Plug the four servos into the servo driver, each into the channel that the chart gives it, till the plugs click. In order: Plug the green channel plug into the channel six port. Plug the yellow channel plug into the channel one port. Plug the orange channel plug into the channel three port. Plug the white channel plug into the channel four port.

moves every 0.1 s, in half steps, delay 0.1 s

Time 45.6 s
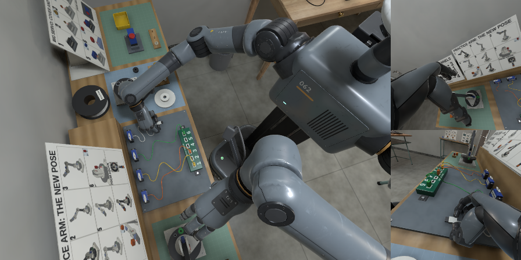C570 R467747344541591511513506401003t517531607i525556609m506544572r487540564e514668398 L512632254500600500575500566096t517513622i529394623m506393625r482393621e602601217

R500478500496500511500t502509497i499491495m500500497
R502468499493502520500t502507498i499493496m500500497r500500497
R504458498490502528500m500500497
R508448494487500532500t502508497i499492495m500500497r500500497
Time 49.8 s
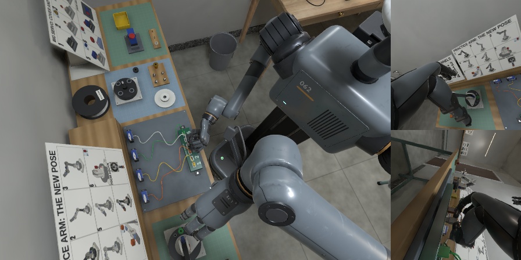C570 R503735316415539466528479406003t517531607i525556609m506545563r486543556e588678414 L513632254500600500575500566096t517513622i529394623m506393625r482393621e602601217

R499510503496492500500
R500518504492486501500
R498520505494490501500
R497518503
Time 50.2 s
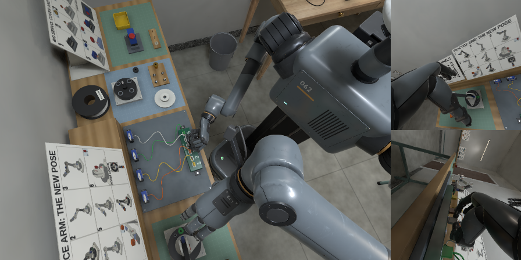C570 R503736316417537459534475409003t517531607i525556609m506545563r486543556e582677417 L513632254500600500575500566096t517513622i529394623m506393625r482393621e602601217

R498516501
R498514501
R498516501
hold
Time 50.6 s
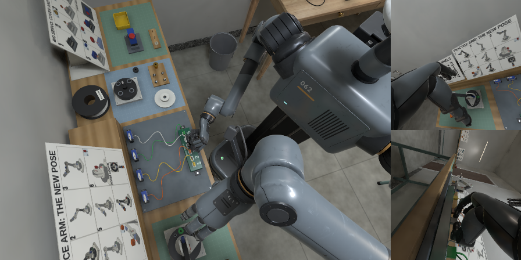C570 R503737316417537458535475410003t516531607i525556610m506545563r486543556e580677417 L513632254500600500575500566096t517513622i529394623m506393625r482393621e602601217

L496502500
R499514503
hold
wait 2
R499510503t503508497i499492495
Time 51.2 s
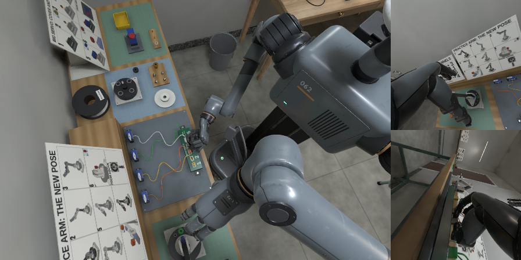C570 R503738316417536458535475410002t515532607i525556610m506545563r486543556e580677417 L513632254500600500575500566096t517513622i529394623m506393625r482393621e602601217

R502504504t500499500i500499500
R504498505i500501500
R507490506
R514474507t500499500
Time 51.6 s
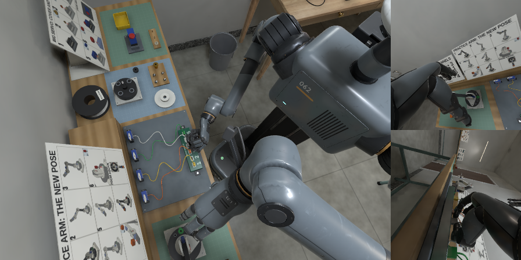C570 R504738317417538458534475409004t515531607i525557610m506545563r486543556e580677417 L512632254500600500575500566096t517513622i529394623m506393625r482393621e602601217

R524462509e518472521
R538452512t501494500i501508499m500499503r500499502
R548450516t502498500i501505499m500499507r500499505
R551454517t502493501i501509500m500499509r500499505
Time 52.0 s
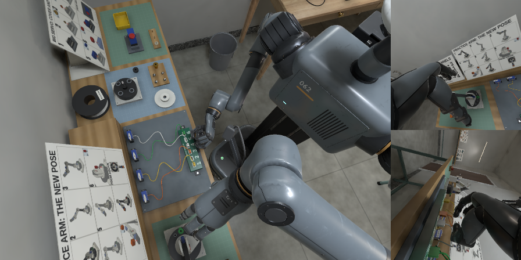C570 R510729319417538458535475409008t515528607i525561609m506544564r486543557e585671421 L512632254500600500575500566096t517513622i529394623m506393625r482393621e602601217

R550464515t501490502i501510500r500499505
R538476512i501510500m500500505r500499505
R523486508t501496500r500499504
Rt501500499m500500502r500499504
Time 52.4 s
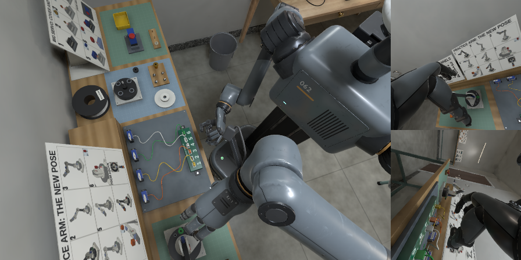C570 R519722322417537458534475409023t516518609i526572609m506543573r487541564e594662425 L513632254500600500575500566096t517513622i529394623m506393625r482393621e602601217

hold
hold
hold
hold
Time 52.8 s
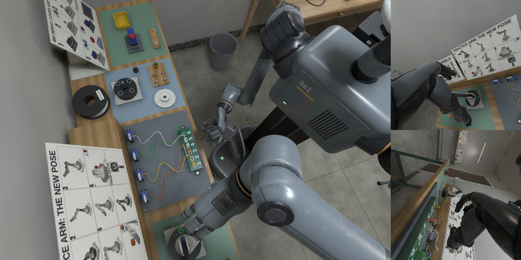C570 R520722322417537458534475409023t517519608i526574609m506543574r487540567e594661425 L512632254500600500575500566096t517513622i529394623m506393625r482393621e602601217

hold
hold
hold
hold
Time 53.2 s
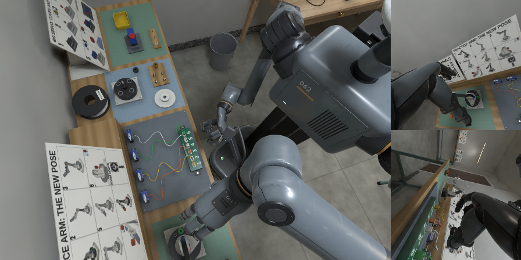C570 R520722322417537458535475409023t517519608i526574609m506543574r487540567e594661425 L512632254500600500575500566096t517513622i529394623m506393625r482393621e602601217

hold
hold
hold
hold
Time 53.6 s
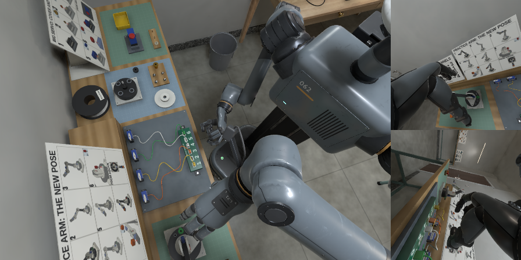C570 R520722322417537458535475409023t517519608i526574609m506543574r487540567e594661425 L512632254500600500575500566096t517513622i529394623m506393625r482393621e602601217

done
